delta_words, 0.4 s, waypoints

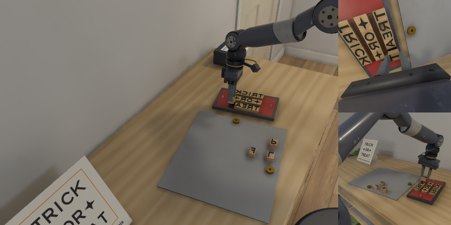R 197 691 927, -7 98 -20, -40 -21 -89, 29. Camera 1553, -5 63 77, 100 7 0

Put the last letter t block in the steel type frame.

R down 5 near 1 tipaway 0 close 9
